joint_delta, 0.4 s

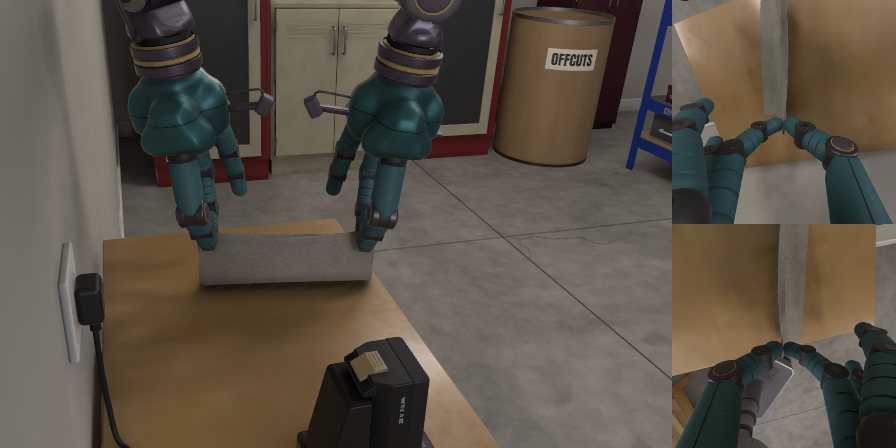R joints -51 62 -27 102 1 23 91, 630 158 969, 18 -1 -98, 54 -83 11, 0, tips 0 -17 233, 37 128 231, 0 11 236, -37 128 230. L joints 21 62 22 64 -35 63 -51, 824 283 970, -7 -16 -98, -52 85 -10, 0, tips 0 15 232, 37 -128 231, 0 -13 236, -37 -128 230. Torso joints 230. Camera 271 975 1389, 41 -81 -42, -88 -46 4

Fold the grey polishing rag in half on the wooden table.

R517489498501495502484501t500508497i500499500m500489496r500500500 L479512500474503515508500t500493497i500499500m500511495r500499500
